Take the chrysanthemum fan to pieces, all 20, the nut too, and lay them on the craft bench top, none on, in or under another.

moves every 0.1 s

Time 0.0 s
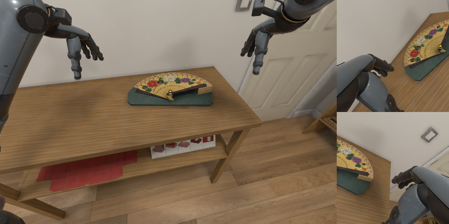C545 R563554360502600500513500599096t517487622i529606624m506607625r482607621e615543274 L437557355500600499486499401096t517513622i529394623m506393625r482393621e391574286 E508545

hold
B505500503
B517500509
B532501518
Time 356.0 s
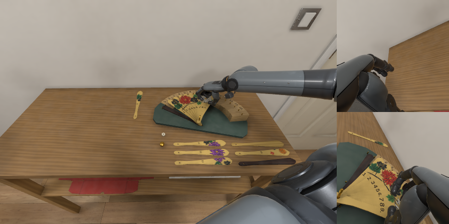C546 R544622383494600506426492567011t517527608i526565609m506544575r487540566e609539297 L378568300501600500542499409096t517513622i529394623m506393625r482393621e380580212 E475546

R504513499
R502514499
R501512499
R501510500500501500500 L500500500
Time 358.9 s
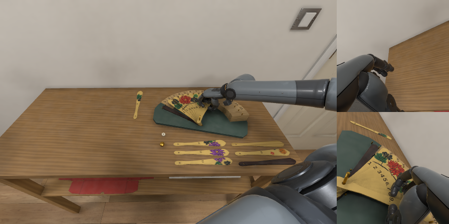C546 R546631383497600504427495568006t517530607i525560609m506544567r487541559e609545298 L378568300501600499542499409096t517513622i529394623m506393625r482393621e380580212 E475546

R499496500498500495500t500501500
R499494500498500496500m500500501r500500501
R500494500
R500494500i500498499m500500502r500500502
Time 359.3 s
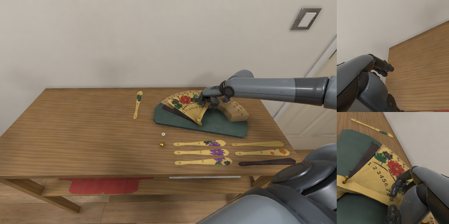C546 R546628383502600502427500568006t517530607i525560609m506544568r487541560e609545299 L378568300501600500542499409096t517513622i529394623m506393625r482393621e380580212 E475546

R500494500
R500495500
R500496500
hold
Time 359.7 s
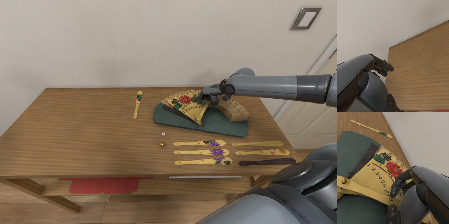C546 R545627383502600502427500568006t517530607i525560609m506544569r487542561e608543299 L378568300501600500542499409096t517513622i529394623m506393625r482393621e380580212 E475546

hold
hold
R500498500
R500496500
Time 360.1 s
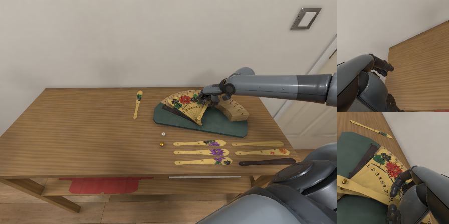C546 R545626383502600502427500568006t517530607i525560609m506544569r487542561e608543298 L378568300501600499542499409096t517513622i529394623m506393625r482393621e380580212 E475546

R499495500
R499495500
R500494500
R500494499
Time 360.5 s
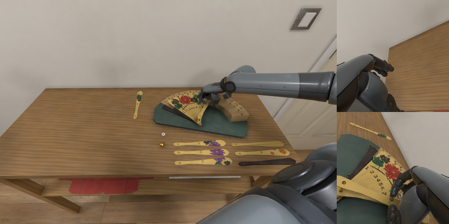C546 R545624383502600502427500568006t517530607i525560609m506544569r487542561e608542298 L378568300501600499542499409096t517513622i529394623m506393625r482393621e380580212 E475546

R500494499
R500494500
R500494500
R500494500
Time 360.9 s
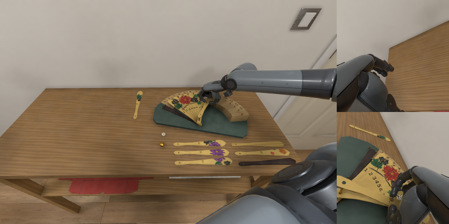C546 R545621383502600502427500568006t517530607i525560609m506544569r487542561e608540298 L378568300501600500542499409096t517513622i529394623m506393625r482393621e380580212 E475546

R501492500
R501491500
R500492500
R500494499
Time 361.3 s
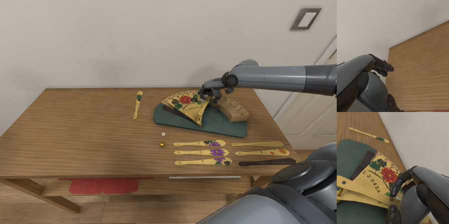C546 R545618383502600502427500568006t517530607i525560609m506544569r487542561e608537297 L378568300501600500542499409096t517513622i529394623m506393625r482393621e380580212 E475546

hold
hold
hold
hold
R497500501500499500500
